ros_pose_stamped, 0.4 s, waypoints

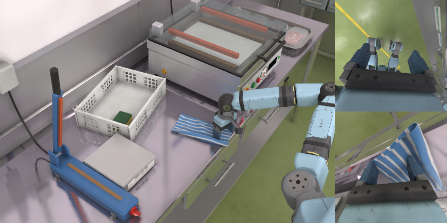R 174 -758 864, -1 -1 -100, 87 49 -1, 71. L 575 -13 1031, 0 0 -100, 0 -100 0, 94. Camera 609 421 2071, -11 -74 -66, -99 15 1
right_pose: {position: {x: 0.1738, y: -0.7579, z: 0.8644}, orientation: {x: -0.503, y: -0.864, z: 0.005, w: 0.003}}
right_gripper: {position: 0.0707}
left_pose: {position: {x: 0.5753, y: -0.0134, z: 1.0305}, orientation: {x: 1.000, y: 0.000, z: 0.000, w: 0.000}}
left_gripper: {position: 0.0940}

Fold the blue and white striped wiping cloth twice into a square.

right_pose: {position: {x: 0.1721, y: -0.7586, z: 0.8614}, orientation: {x: -0.503, y: -0.864, z: 0.007, w: 0.005}}
right_gripper: {position: 0.0708}
left_pose: {position: {x: 0.5753, y: -0.0139, z: 1.0307}, orientation: {x: 1.000, y: 0.000, z: 0.000, w: 0.000}}
